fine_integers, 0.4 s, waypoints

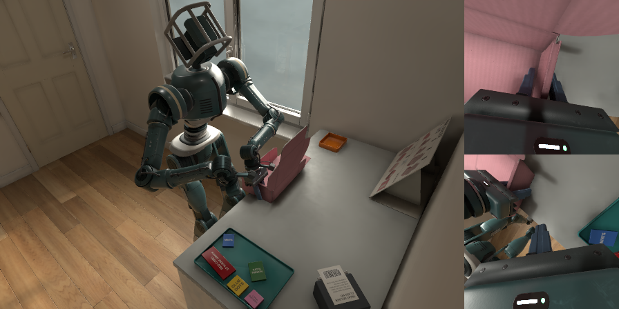R 447 -236 128, -3 41 -91, 74 -60 -30, 0. L 462 -97 24, 36 -4 -93, 3 -100 5, 28. Base. Camera 989 -871 920, -54 61 -59, 77 64 -4
44654,-23611,12845,-24975,-11126,-2037,0,46164,-9749,2354,30430,657,5706,2800,0,0,0

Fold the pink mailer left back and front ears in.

44683,-23626,12832,-24975,-11127,-2040,44,43576,-8318,10773,30763,542,6009,2800,0,1,1
